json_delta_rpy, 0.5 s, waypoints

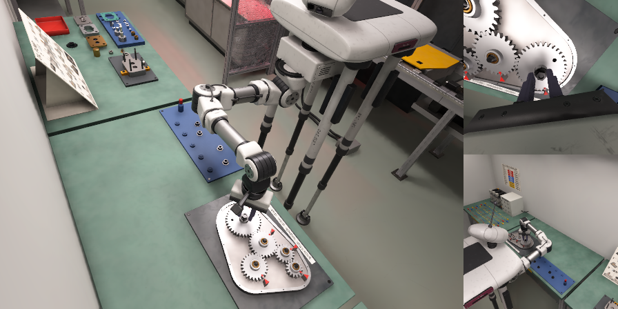R 643 346 67, 0 0 -100, 60 -80 0, 24. Base. Camera 1021 680 832, -45 -53 -72, -84 53 13

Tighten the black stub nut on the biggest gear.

{"arm": {"position": {"x": 0.3, "y": 0.0, "z": 0.6}, "rotation": {"roll": 0.0, "pitch": 0.0, "yaw": 3.6}, "grip": 0.00}, "base": {"forward": 0.5, "left": -0.1, "turn_left": 0.0}}
